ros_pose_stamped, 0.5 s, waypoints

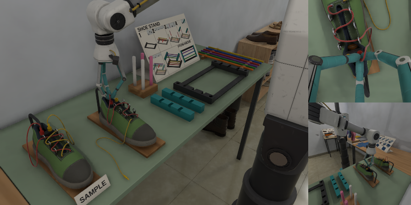R 583 -32 949, 0 0 -100, 79 62 0, 0, tips 0 -4 199, 7 4 199, -6 4 198. Camera -10 487 1419, 51 -67 -54, -80 -61 1
pose: {position: {x: 0.5835, y: -0.0325, z: 0.9487}, orientation: {x: -0.438, y: -0.899, z: 0.000, w: 0.001}}
gripper: {position: 0.0000}
thumb: {thumb_x: 0.0000, thumb_y: -0.0045, thumb_z: 0.1985}
index: {index_x: 0.0067, index_y: 0.0043, index_z: 0.1989}
middle: {middle_x: -0.0056, middle_y: 0.0036, middle_z: 0.1982}

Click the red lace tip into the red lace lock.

pose: {position: {x: 0.5838, y: -0.0332, z: 0.9457}, orientation: {x: -0.439, y: -0.899, z: 0.001, w: 0.000}}
gripper: {position: 0.0078}
thumb: {thumb_x: 0.0000, thumb_y: 0.0086, thumb_z: 0.1943}
index: {index_x: -0.0096, index_y: -0.0063, index_z: 0.1911}
middle: {middle_x: 0.0093, middle_y: -0.0050, middle_z: 0.1914}
